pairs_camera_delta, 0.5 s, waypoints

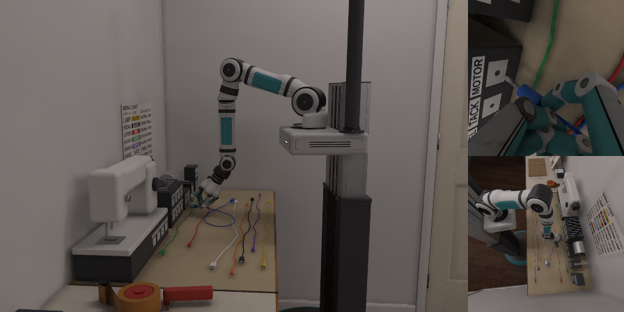R -166 235 1890, -55 81 18, 61 55 -57, 17, tips 0 20 119, 7 -3 132, -15 -14 92, -6 7 131, -27 -9 146. Base. Camera 561, 0 -99 -15

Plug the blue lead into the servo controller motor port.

position x=-13 y=+2 z=+2 rotation rx=+0.2 ry=-0.4 rz=+2.1 grip=+2 thumb thumb_x=+0 thumb_y=+9 thumb_z=-12 index index_x=-5 index_y=+3 index_z=-3 middle middle_x=+2 middle_y=-3 middle_z=+1 ring ring_x=+5 ring_y=-4 ring_z=-5 little little_x=+0 little_y=+0 little_z=+0 | base forward=+0 left=+0 turn_left=+0.0
